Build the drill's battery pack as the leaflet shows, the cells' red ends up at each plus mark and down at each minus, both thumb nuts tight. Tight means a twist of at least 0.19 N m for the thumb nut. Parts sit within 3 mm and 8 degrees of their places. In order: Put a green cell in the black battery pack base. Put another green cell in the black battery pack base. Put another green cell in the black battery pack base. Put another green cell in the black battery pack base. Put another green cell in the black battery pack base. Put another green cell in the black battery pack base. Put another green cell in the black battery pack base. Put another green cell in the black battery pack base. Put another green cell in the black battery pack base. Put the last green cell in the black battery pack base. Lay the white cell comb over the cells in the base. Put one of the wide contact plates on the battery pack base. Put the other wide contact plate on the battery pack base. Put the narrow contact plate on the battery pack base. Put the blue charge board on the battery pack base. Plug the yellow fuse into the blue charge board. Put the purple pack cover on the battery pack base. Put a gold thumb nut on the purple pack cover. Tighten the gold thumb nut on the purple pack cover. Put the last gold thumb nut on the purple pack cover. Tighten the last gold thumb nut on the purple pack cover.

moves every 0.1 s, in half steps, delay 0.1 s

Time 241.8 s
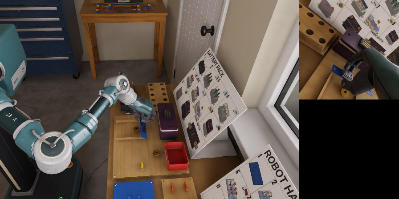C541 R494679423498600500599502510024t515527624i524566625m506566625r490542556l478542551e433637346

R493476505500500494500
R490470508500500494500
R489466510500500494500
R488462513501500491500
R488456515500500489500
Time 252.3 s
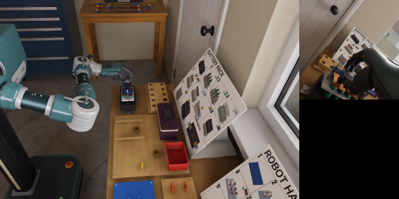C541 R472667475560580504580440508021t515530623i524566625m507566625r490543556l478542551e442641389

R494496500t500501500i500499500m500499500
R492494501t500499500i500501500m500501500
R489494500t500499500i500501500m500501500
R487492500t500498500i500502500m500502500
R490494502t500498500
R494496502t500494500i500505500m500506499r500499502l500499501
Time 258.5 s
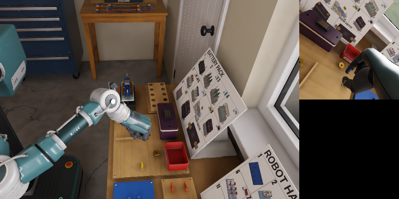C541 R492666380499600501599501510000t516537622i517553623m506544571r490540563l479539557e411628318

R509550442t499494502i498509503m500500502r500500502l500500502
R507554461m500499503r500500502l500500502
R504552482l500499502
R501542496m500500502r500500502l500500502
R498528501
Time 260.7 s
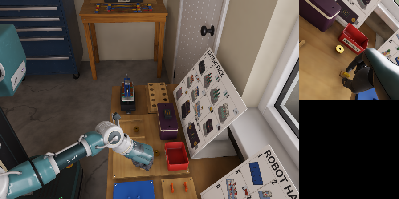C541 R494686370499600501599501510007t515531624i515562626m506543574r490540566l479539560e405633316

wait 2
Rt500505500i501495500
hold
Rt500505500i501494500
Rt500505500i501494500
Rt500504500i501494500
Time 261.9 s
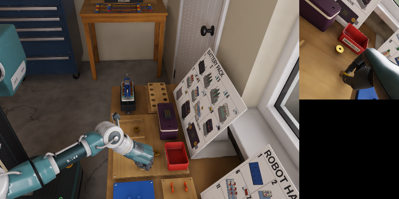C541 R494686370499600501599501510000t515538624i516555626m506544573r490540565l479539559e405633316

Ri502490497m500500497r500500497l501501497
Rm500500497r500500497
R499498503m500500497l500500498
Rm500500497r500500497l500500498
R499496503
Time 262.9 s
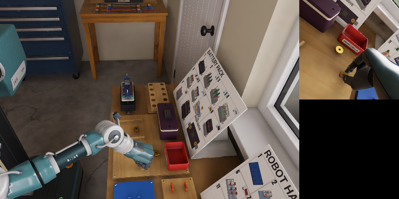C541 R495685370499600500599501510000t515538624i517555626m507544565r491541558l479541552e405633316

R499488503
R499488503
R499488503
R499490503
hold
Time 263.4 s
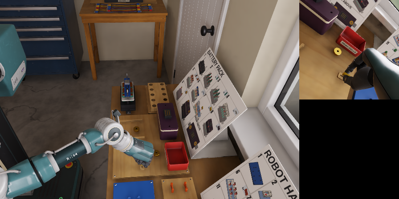C541 R495682370499600501599501510000t515538624i517554626m507545563r490542556l478541551e405632316

hold
hold
R498492505
R496486508
R495478510e504488499
R494472513
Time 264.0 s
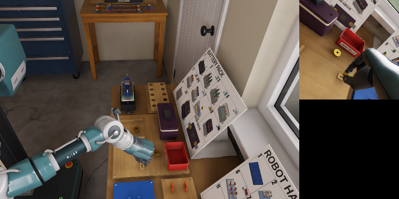C541 R495680371499600501599501510000t515538624i517554626m507545563r490542556l478541551e406632316

R493466515
R493460522
R492452524
R491446527
R489444536
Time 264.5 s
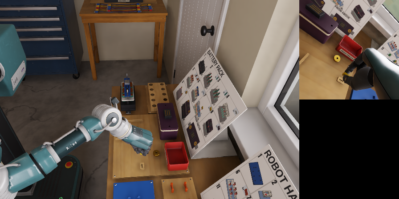C541 R493669376499600500599501510000t515538624i517554626m507545563r490542556l478541551e409628317

R491444546
R487452558
R483462566
R481472571
R482482573501502497500e537500533
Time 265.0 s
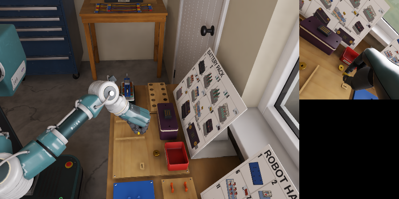C541 R490656390499600501599501510000t515538624i517554626m507545563r490542556l478541551e418628324

R480490573
R477494572
R477498572500502500500
R482500573
R484498574502502499500
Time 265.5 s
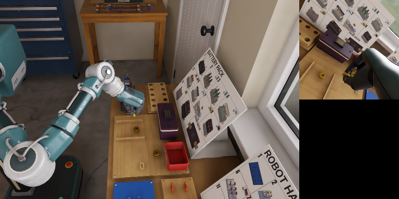C541 R485655410501600501600499508000t515538624i517554626m507545563r490542556l478541551e429630335

R482498574
R481500577
R482502579501502497500e532502559
R481500577t502508498r500501499l500501500
R480498573
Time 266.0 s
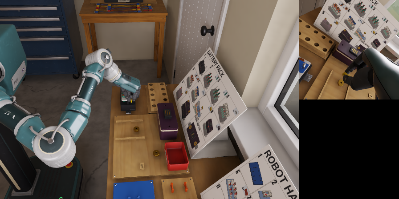C541 R481655430502600502600498507000t515538624i517554626m507545563r490542556l478541551e438631351

R482498573
R484496574501502497500
R483498572
R482502568
R484506561e511500554
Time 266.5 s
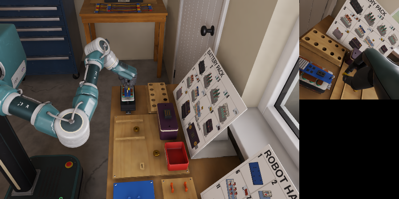C541 R477655450503600503600497506000t516538624i517554626m507545563r490543556l478542551e444632369

R485510552502502499500
R489522536
R493532517
R498530507
R499524503
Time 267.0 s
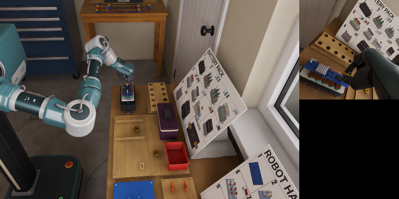C541 R474660460503600504600497505000t516538624i517554626m507545563r490543556l478542551e444635376

R498518501
R498512501
hold
hold
hold
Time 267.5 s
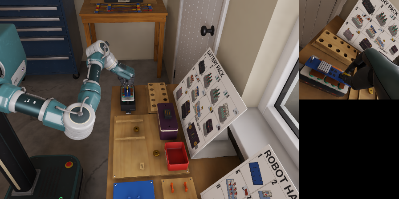C541 R474664460503600504600497505000t516538624i517554626m507545563r490543556l478542551e443637376

R496500499497500499500
R496502499495502498500
R496502501
R498502501
R498502501
hold
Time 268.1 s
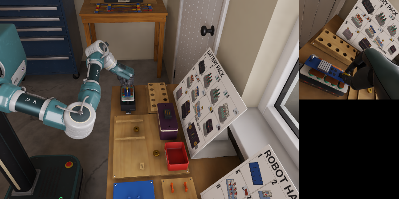C541 R474664459504600502600496504000t516538624i517554626m507545563r490543556l478542551e443636376

hold
hold
R497500503497500497500
R497500503495502498500
R497502503496502499500
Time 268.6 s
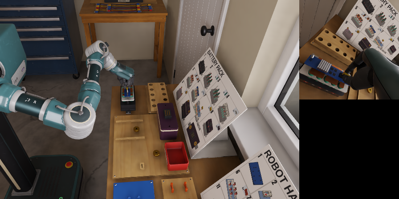C541 R474664459505600500600495504000t516538624i517554626m507545563r490543556l478542551e443636377

hold
R498502501
R498502501
R498504501t502509497i501491497
R498504501
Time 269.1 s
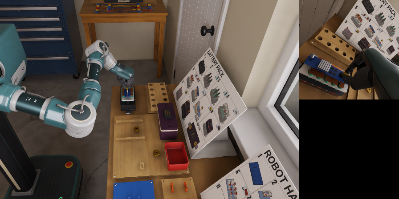C541 R474665459505600499600495503000t516538624i517554626m507545563r490543556l478542551e443636378

R498506501
hold
R498506501
R499508503
hold
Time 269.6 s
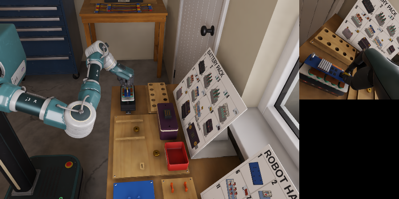C541 R474665459505600499600495503000t516539624i517555626m507545563r490543556l478542551e443637378

R498508501
R498500501
hold
hold
hold
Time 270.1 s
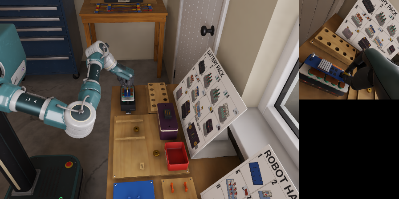C541 R474665459505600499600495503000t516539624i517555626m507545563r490543556l478542551e443637378

hold
hold
Rt502510496i501488495
R496500501t502513495i502485494r500501500
hold
R496502501t503514495
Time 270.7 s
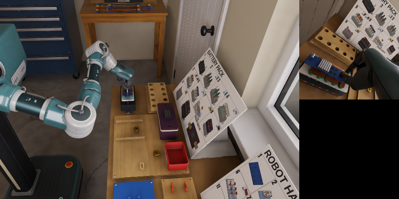C541 R474665459505600499600495503000t516539624i516554626m507545563r490543556l478542551e443637378

hold
R496504501
hold
R498504501
R498506501
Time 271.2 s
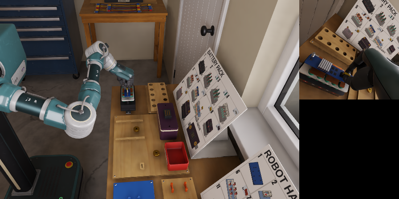C541 R474666459505600499600495503000t516539624i516554626m507545563r490543556l478542551e443637378

hold
R498508501
hold
R498510501
hold
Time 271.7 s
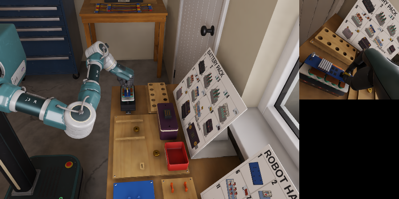C541 R474666459505600499600495503000t516539624i516554626m507545563r490543556l478542551e443637377

hold
R496510501
hold
hold
hold
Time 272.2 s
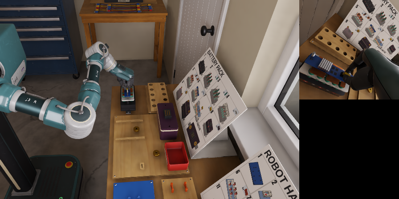C541 R474666459505600499600495503000t516539624i516554626m507545563r490543556l478542551e443637377

R496508501
hold
Rt501509497i502490496
R498504501t500502499i500498499
R498502501t500499500i500501500
R498500501t500498500i500501500
Rt501498500i500502500
Rt500498500i499502500
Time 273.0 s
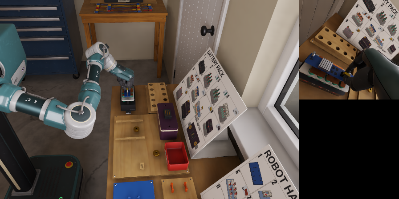C541 R474667459505600499600495503000t516537624i516557626m507545563r490543556l478542551e443637377

R496498501t500494500i499507499m500500502r500499502l500499501
Rm500499505r500500504l501498505
Rt500497501i500504500m500499504r500499504l500499503
R499496503m500499507r500498506l501498505
R499490503m500500504r500498505l500499504
R498482501t500499500m500501504r500500503
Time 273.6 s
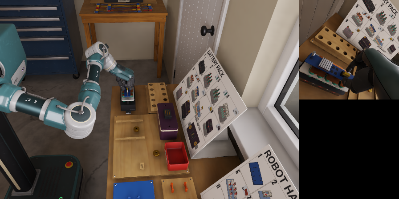C541 R474666459505600499600495503006t515532625i516563626m507543569r490541562l478540556e443637378

R498470501t500499500m500500502r500500502l500500502
R501462497500498500500m499500502r500500502
R507460495501496502500m499500502l501500501
R514462491502494506500m500500502r500499501
R515468488502494506500
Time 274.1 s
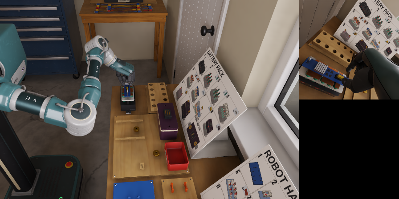C541 R475657458504600499600497505007t515531625i516562626m506544573r490541566l479539559e444633377

R511478490502494506500m500500501
R506488494
R502494499499498503500
hold
R499498503
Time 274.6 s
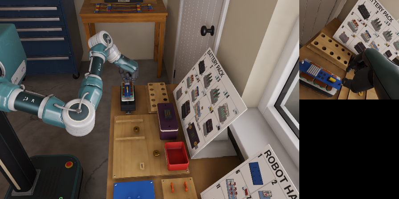C541 R478653456499600500600501509007t515531625i516562626m506544574r490540566l479539559e445631375

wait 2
Ri499501500
Rt499494501i500509501m500500506
Rt499480502i501523502m499507526
Rt500466500i504534500m498533545
Rt501464498i508534498m499555543
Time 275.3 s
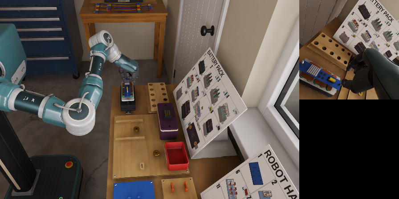C541 R478653456499600500600501509027t514520626i516577628m505545591r490540566l479539559e445631375

Rt501474496m501553525
Ri505510498m502534506
Rm502515499
Ri500501500
Rm500502500
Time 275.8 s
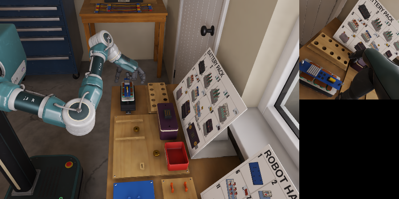C541 R478653456499600500600501509096t515488623i524606624m506605625r490540566l479539559e445631375

hold
R498500501t500508502i500498501m500497501
R504500494i500495501m500495500
R514500486
R527502480i500495500m500496500
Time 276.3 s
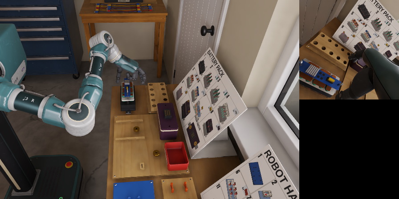C541 R479653455499600500600501509093t515494624i523601626m506603625r490540566l479539559e445631374

R535502473t499500500i500498500m499500500e497494474
R547504464t500504500m500498500
R557504458t500501500i500499500
R558504456t500501500
R556502454t500506501i500495500m500496500r500500499l500500499
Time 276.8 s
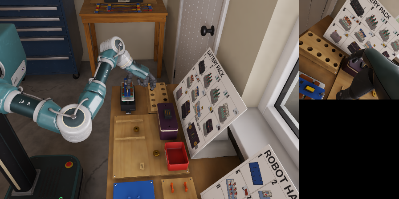C541 R493654444499600500600501509086t515497625i523597626m506600625r490540566l479539559e443630366

R556502454t499500500i500501500m500499500r500500501l500500501
R556502454t500498500i500501500m500498500l500500501
R555506452t500496499r500500501l500500501e496492476
R555510452
R554516455
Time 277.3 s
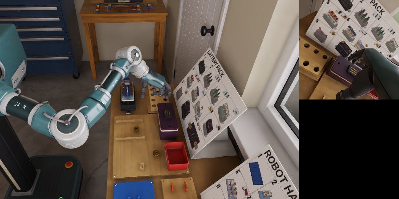C541 R507656432499600500600501509086t515497625i523597626m506597625r490540566l479539560e442629361

R550524461
R540534469
R530542478
R517540488
R505534496
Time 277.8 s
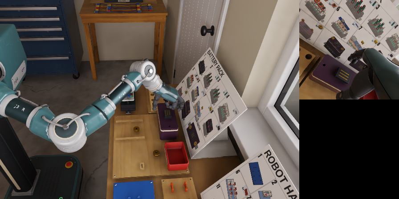C541 R519664423499600500600501509086t515496624i523597626m506597625r490540566l479539560e441631359

R500524500
R499512503
R497504503
hold
R498500501
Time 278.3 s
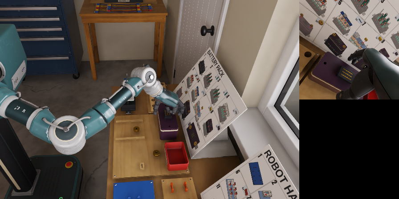C541 R519669423499600500600501509086t515496624i523597626m506597625r490540566l479539560e440633359

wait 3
R497500503
R499506503
R499510503
R499510503
R497508503
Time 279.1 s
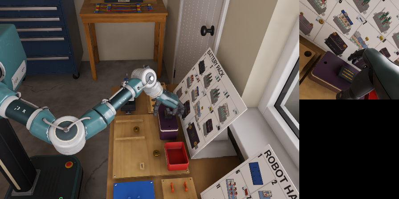C541 R520671423499600500600501509086t515496624i523597626m506597625r490540566l479539560e440634359

R499508503
R499508503
R498508501
R498506501
R498504501
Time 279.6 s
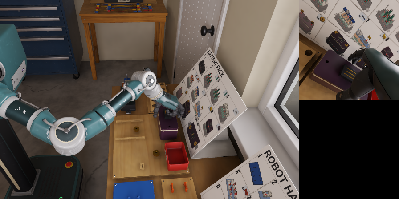C541 R520673423499600500600501509086t515496624i523597626m506597625r490540566l479539560e440635359

R497504503
hold
hold
hold
Rt500505500i500496500m500495500
hold
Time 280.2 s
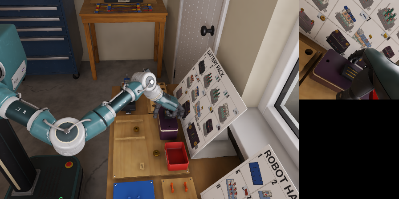C541 R520674423499600500600501509084t515497624i523596626m506596625r490540566l479539560e439636359

Rt500505500i500496500m500495500
Rt500505500i500496500m500495500
Rt500505500i500496500m500495500
Rt500505500i500496500m500495500
Rt500505500i500496500m500501500
Rt500499500i500496500m500501500
